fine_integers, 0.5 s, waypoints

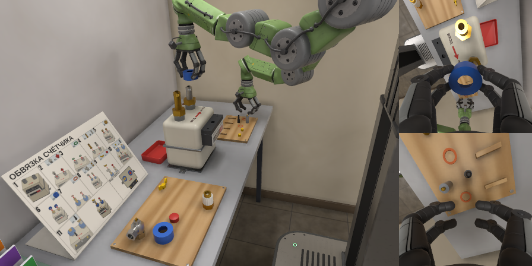R 455 -481 745, 0 0 -100, 94 -34 0, 33, tips 18 -25 130, 18 24 131, -18 24 130, -18 -24 131. L 590 -104 1058, -1 1 -100, 94 -34 -2, 40, tips 19 28 146, 18 -28 146, -18 -29 146, -18 29 146. Base. Camera 147 891 1370, 35 -81 -46, -93 -36 -7
45526,-48128,74530,25698,18018,-46,3304,1843,-2464,13044,1842,2440,13067,-1842,2430,13024,-1842,-2421,13063,59027,-10371,105828,-25575,-17899,49,4041,1890,2795,14560,1842,-2846,14557,-1842,-2865,14580,-1842,2856,14583,0,0,0

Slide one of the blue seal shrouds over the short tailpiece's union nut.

45507,-48093,74529,25701,18022,-50,3336,1843,-2474,13045,1842,2410,13031,-1842,2454,13034,-1842,-2427,13028,61371,-12331,100098,-25703,-17999,-4,2539,1858,503,13740,1842,426,13285,-1842,489,13239,-1842,-567,13173,-15,-7,0
